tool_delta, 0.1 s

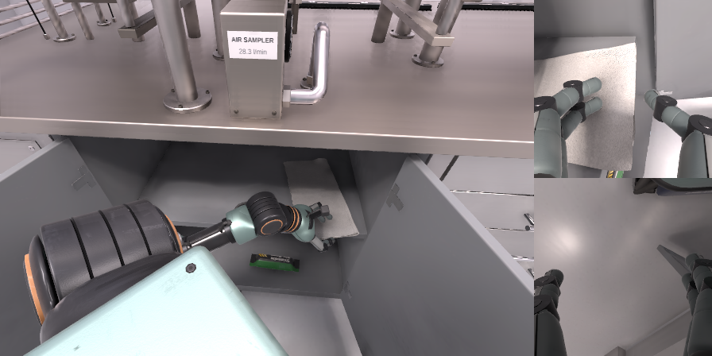R 365 672 -86, 0 100 0, -64 0 76, 126, tips 0 -75 146, 12 74 147, -12 74 147. L 161 580 402, 70 65 29, 12 30 -95, 45, tips 0 32 145, 12 -30 147, -12 -30 146. Head 50 44. Camera 1021, 0 70 72, 100 0 0

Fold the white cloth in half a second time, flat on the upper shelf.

R500500500 L496506503513501515499t500500500i500499500m500500500
